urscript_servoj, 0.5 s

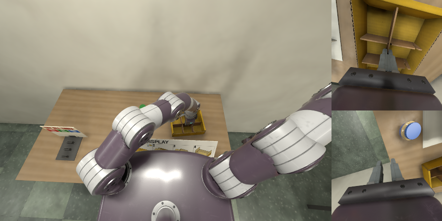R joints 57 28 33 119 -11 0 -36, 207 -413 160, 0 0 -100, 16 99 0, 24. L joints -42 62 40 43 0 36 -40, 413 -132 56, 0 0 -100, 99 12 0, 2. Torso joints 848. Base. Camera 9 -1 907, 51 2 -86, 3 -100 0
servoj([0.9898, 0.4959, 0.5796, 2.0695, -0.1945, -0.0055, -0.6368]) # right
rq_move(189) # right
servoj([-0.7401, 1.0810, 0.6906, 0.7466, -0.0070, 0.6218, -0.7015]) # left
rq_move(250) # left
set_torso([0.848])
set_base([0.000, 0.000, 0.0000])

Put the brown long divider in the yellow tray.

servoj([0.9881, 0.4969, 0.5795, 2.0672, -0.1936, -0.0034, -0.6360]) # right
servoj([-0.7393, 1.0926, 0.6869, 0.7400, -0.0049, 0.6190, -0.7125]) # left
rq_move(246) # left
set_base([0.000, 0.000, -0.0001])
